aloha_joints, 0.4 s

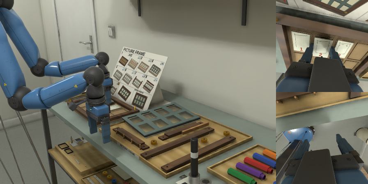R joints 26 9 104 0 -113 -48, 442 -394 941, 0 0 -100, 36 -93 0, 94. L joints -10 16 85 0 -101 30, 526 141 886, 0 0 -100, 35 -94 0, 55. Torso joints 761. Base. Camera 365 -1520 1470, 19 93 -31, 97 -22 -5
[-0.167, 0.274, 1.483, -0.001, -1.760, 0.523, 0.59, 0.459, 0.165, 1.808, 0.003, -1.971, -0.832, 1.00, 0.761, 0.000, 0.000, 0.000]

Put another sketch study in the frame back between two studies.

[-0.168, 0.271, 1.477, -0.001, -1.751, 0.514, 0.53, 0.460, 0.166, 1.808, 0.003, -1.971, -0.832, 1.00, 0.761, 0.000, 0.000, 0.000]
